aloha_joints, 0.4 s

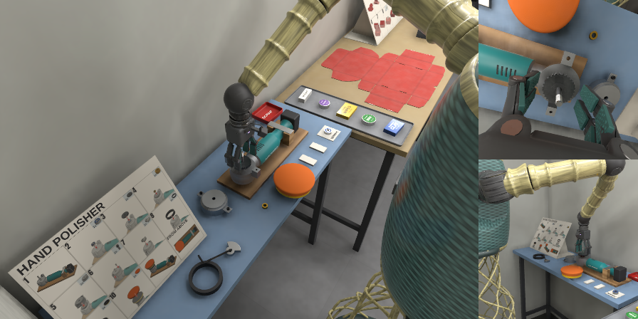R joints 107 32 45 109 94 52 -110, 673 -124 114, 0 0 -100, 0 100 0, 74. Torso joints 804. Base. Camera 162 527 929, 44 -55 -71, -80 -59 -4
[1.864, 0.551, 0.793, 1.908, 1.635, 0.910, -1.911, 0.66, 0.804, 0.000, 0.000, 0.000]

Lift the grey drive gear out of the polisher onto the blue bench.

[1.852, 0.547, 0.788, 1.900, 1.625, 0.900, -1.907, 0.66, 0.804, 0.000, 0.000, 0.000]
